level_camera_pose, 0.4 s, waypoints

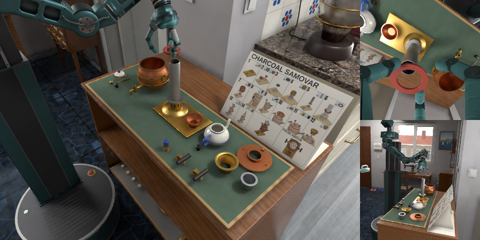R -52 456 905, 0 100 0, -63 0 78, 69, tips 0 -45 151, 33 19 150, -40 23 152. Base. Camera 778, 0 67 74, 100 0 0
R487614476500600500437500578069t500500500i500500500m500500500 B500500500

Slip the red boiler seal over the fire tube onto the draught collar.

R489627476501600501437499578054t500505498m506496499
